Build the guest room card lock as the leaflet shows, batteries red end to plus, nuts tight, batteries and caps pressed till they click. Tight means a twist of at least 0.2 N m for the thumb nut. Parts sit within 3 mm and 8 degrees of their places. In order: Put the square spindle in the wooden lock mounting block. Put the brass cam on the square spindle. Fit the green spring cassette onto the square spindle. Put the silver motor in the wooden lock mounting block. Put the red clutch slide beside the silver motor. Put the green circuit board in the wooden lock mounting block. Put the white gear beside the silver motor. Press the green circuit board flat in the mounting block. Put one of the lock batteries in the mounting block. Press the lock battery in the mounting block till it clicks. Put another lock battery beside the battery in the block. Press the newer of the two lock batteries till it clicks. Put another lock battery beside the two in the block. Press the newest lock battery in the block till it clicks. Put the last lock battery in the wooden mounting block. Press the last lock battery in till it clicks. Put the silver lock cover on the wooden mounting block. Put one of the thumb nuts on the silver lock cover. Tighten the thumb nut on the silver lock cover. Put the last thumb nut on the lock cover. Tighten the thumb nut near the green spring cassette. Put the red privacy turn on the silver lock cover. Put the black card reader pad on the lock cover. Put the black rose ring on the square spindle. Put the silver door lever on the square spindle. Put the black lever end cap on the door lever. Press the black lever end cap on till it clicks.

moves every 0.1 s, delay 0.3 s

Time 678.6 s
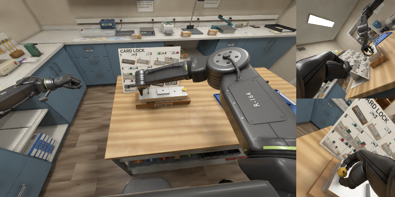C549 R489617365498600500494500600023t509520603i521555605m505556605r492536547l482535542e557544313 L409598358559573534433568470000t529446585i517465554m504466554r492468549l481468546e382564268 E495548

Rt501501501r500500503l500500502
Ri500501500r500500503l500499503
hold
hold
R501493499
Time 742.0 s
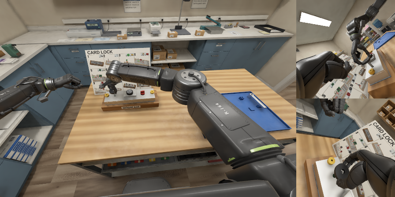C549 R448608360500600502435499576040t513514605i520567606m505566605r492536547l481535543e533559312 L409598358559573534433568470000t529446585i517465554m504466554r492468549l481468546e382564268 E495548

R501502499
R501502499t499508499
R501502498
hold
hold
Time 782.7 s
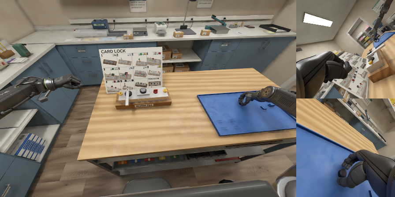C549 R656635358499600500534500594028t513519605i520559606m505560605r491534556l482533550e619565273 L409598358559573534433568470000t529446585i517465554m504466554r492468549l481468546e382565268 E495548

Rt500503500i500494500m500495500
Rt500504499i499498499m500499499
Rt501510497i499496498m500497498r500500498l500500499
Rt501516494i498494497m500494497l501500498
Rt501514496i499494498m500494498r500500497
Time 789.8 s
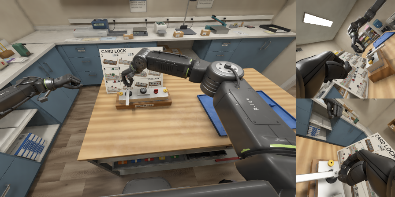C549 R471600363496600497418498557015t514525604i520552606m505554605r492536547l482535543e557554314 L409598358559573534433568470000t529446585i517465554m504466554r492468549l481468546e382564268 E495548

R501506499t499510497
hold
R501501499
hold
hold
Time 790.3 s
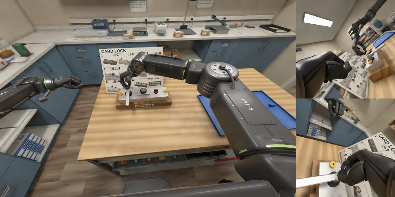C549 R469603363496600497418498557015t514525605i520551605m505554605r492536547l482535543e555555314 L409597358559573534433568470000t529446585i517465554m504466554r492468549l481468546e382564268 E495548

hold
hold
hold
R503499499
hold
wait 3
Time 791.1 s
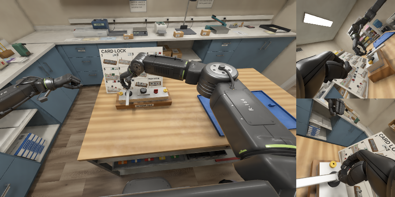C549 R469604363496600497418498557015t513525604i520551605m505554605r492536547l482535543e555555314 L409597358559573534433568470000t529446585i517465554m504466554r492468549l481468546e382564268 E495548

R502500498
R502501497
R503502498
hold
R502501499
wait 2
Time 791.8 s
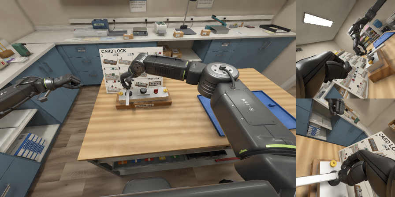C549 R469604363496600497418498557015t513525604i520551605m505554605r492536547l482535543e556555314 L409597358559573534433568470000t529446585i517465554m504466554r492468549l481468546e382564268 E495548

hold
R501500499
hold
R500501499
hold
R501500498
hold
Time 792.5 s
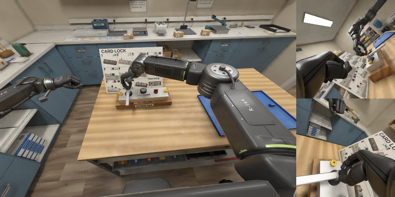C549 R470605363496600497418498557015t513525604i520551605m505554605r492536547l482535543e556556314 L409597358559573534433568470000t529446585i517465554m504466554r492468549l481468546e382564268 E495548

hold
hold
hold
R501500498
hold
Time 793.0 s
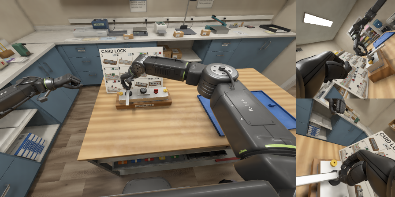C549 R469605363496600497418498557015t513525604i520551605m505554605r492536547l482535543e556556314 L409597358559573534433568470000t529446585i517465554m504466554r492468549l481468546e382564268 E495548

R501501498
R501502498
R501502499
hold
R501500499
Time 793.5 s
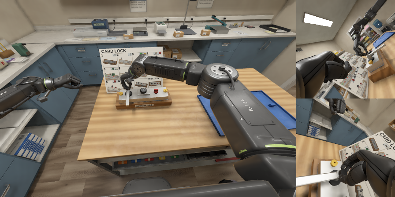C549 R469605363496600497418498557015t513525604i520551605m505554605r492536547l482535543e556556314 L409597358559573534433568470000t529446585i517465554m504466554r492468549l481468546e382564268 E495548

hold
hold
R501500499
R501501499
hold
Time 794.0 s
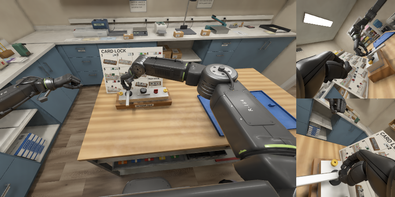C549 R469606363496600497418498557015t513525604i520551605m505554605r492536547l482535543e556556314 L409597358559573534433568470000t529446585i517465554m504466554r492468549l481468546e382564268 E495548

R502501499
R501502499
R501503499
R501503499
R501503499
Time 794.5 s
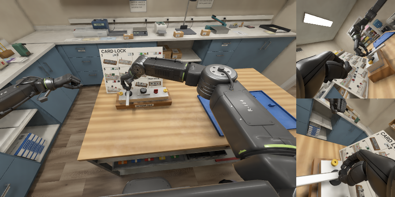C549 R469607363496600497418498557015t513525604i520551605m505554605r492536547l482535543e555557314 L409597358559573534433568470000t529446585i517465554m504466554r492468549l481468546e382564268 E495548

R501504499t500511497i499495498
R501504499t500513496m500494498
R502504499t500514496i499494498m500493498
hold
hold
Rt502520493i498491497m500490496
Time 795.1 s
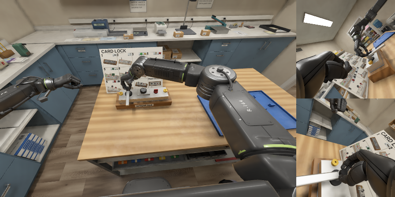C549 R469607364496600498418498557014t512525604i520551605m505554604r492536547l482535543e555557314 L409597358559573534433568470000t529446585i517465554m504466554r492468549l481468546e382564268 E495548

Rt502522492i498490497m500489496
R502503500t502522491m500489495
Rm500488495
hold
R501502499t501520492
hold
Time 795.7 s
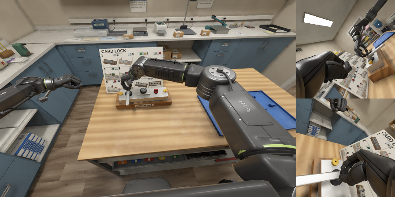C549 R469608364496600498418498557012t513527604i520550605m505554605r492536547l482535543e555558314 L409597358559573534433568470000t529446585i517465554m504466554r492468549l481468546e382564268 E495548

hold
R502503499
hold
hold
R502503499t501511497i499495499m500494498
Rt501500500i500499500m500499500
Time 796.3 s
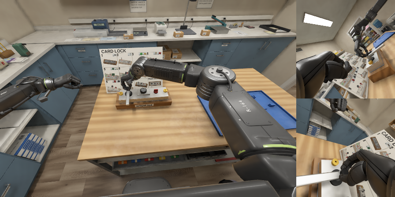C549 R469608364496600498418498557012t512527604i520549605m505554605r492536547l482535543e555558314 L409597358559573534433568470000t529446585i517465554m504466554r492468549l481468546e382564268 E495548

Rt500499500i500501500m500501500
Rt500499500i500502500m500502500
Rt500498500i500502500m500502500
Rt500497500i500503500m500503500
Rt500490500i500511500m500508500r500498502l500499503
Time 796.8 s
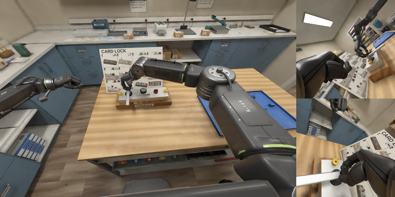C549 R469608364496600498418498557014t513526604i520550605m505554605r492536547l482535543e555558314 L409597358559573534433568470000t529446585i517465554m504466554r492468549l481468546e382564268 E495548

Rt500487501r500498503
Rt500486501m500504500r500499505l501499505
Rt500495500r500499504
Rt500501500l500500502
Rr500500502l500500501
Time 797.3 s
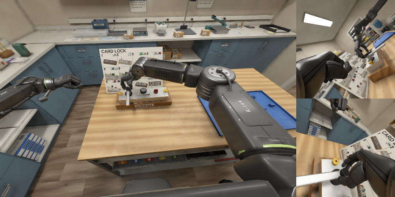C549 R469609363496600497418498557030t513518604i520560605m506562605r492534549l481534545e555558314 L409597358559573534433568470000t529446585i517465554m504466554r492468549l481468546e382564268 E495548

Rr500500502l500500501
Rr500500502l500499502
R502498499
R502496499
R502494499
R501493499
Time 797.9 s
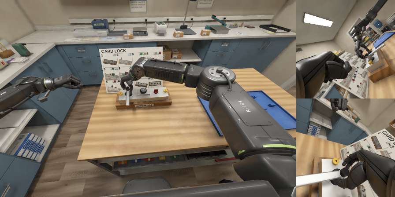C549 R469609363496600497418498557035t513515604i520563605m506563605r492534555l482533549e555558314 L409597358559573534433568470000t529446585i517465554m504466554r492468549l481468546e382564268 E495548

R500493499
R500492499500500499500
R501492499501500498500
R502492500501501497500
R502492500502501497500
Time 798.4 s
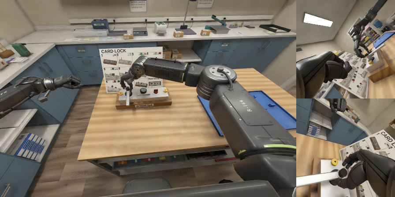C549 R469607364496600497418498557035t513515604i520563605m506563605r492534555l482533550e555557314 L409597358559573534433568470000t529446585i517465554m504466554r492468549l481468546e382564268 E495548

R502493499
R502494499501500498500
hold
hold
hold
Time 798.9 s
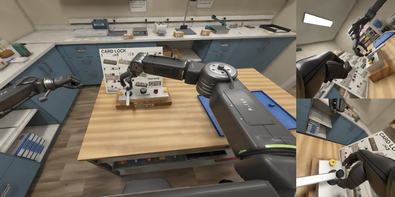C549 R469604364499600499419500558035t513515604i520563605m506563605r492534555l482533550e554555314 L409597358559573534433568470000t529446585i517465554m504466554r492468549l481468546e382564268 E495548

hold
R501499498t500505500i500495500m500496500
R501498498
R501497497i500495500m500496500
Rt500504500i500495500m500496500
Rt500504500i500495500m500496500
Rt500504500i500495500m500496500
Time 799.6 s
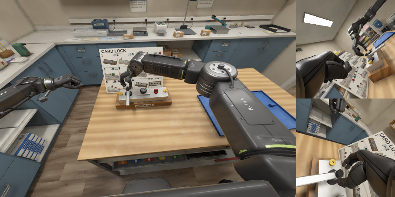C549 R470604364500600499418501558029t513518604i520559605m506560605r492534555l482533550e554554314 L409597358559573534433568470000t529446585i517465554m504466554r492468549l481468546e382564268 E495548

R502499498t500504500i500495500m500496500
Rt500504500i500495500m500496500
Rt500504500i500494500m500495500
Rt500504500i500494500m500495500
R501500499t500504500i500494500m500495500
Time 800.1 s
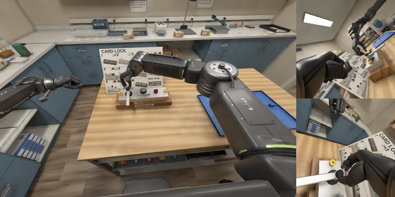C549 R470603363500600499418501558017t513524604i520552605m505554605r492534555l482533550e554554314 L409597358559573534433568470000t529446585i517465554m504466554r492468549l481468546e382564268 E495548

R501501499t500504500i500495500m500495500
Rt499504500m500495500
R501501498t499504500m500495500
Rt500505500
Rt500505500
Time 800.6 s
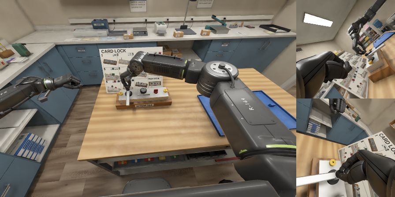C549 R470603363500600499418501558004t513529604i521544606m506547605r492534555l482533550e554554314 L409597358559573534433568470000t529446585i517465554m504466554r492468549l481468546e382564268 E495548

R501500499t501504499i499497499m500498499
Rt502515494i497492497m499492496r500500499l501500499
Rt502521490i497489495m498489494r500500498l501500498
Rt505531481i495484491m498484490r500500497
Rt504526486i495488494m497488493l500500498
